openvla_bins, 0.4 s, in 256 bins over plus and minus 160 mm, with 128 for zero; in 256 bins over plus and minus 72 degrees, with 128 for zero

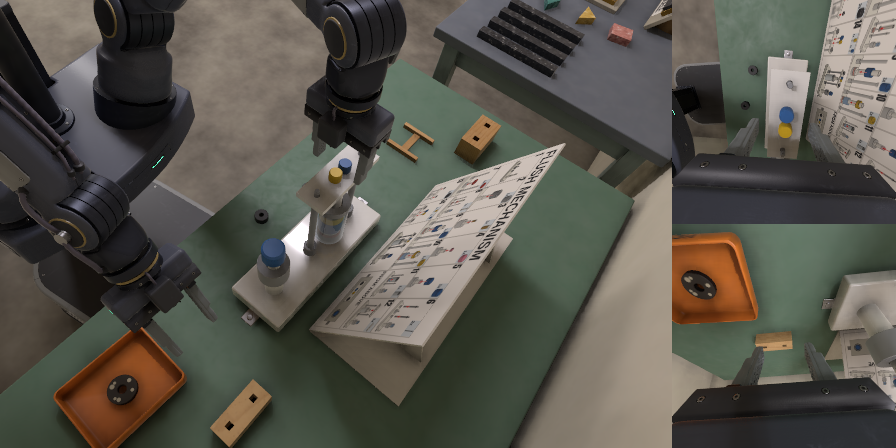R -208 152 636, 34 75 57, 63 -64 45, 55. L 6 -94 661, -11 50 86, 78 58 -24, 68. Base. Camera 758, 11 -51 -86

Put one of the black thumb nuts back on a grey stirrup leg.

128 128 128 128 128 128 128 82 109 124 129 125 123 106 128 128 128
